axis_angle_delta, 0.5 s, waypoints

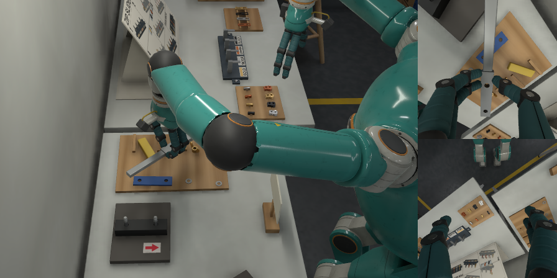R 368 -53 242, 0 0 -100, 0 100 0, 126, tips 0 -75 146, 12 74 147, -12 74 147. L 544 263 108, 0 -1 -100, 95 -32 0, 16, tips 0 17 144, 12 -17 146, -12 -16 146. Camera 79 996 971, 32 -65 -69, -88 -47 3

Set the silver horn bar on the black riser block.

right position: 0.0 0.0 0.0
left position: -0.8 1.1 0.5; rotation: 0.01 0.01 1.00 18.1; gripper: 0.1; thumb: 0.0 -2.0 -1.0; index: 0.0 1.7 -0.7; middle: 0.0 1.8 -0.8
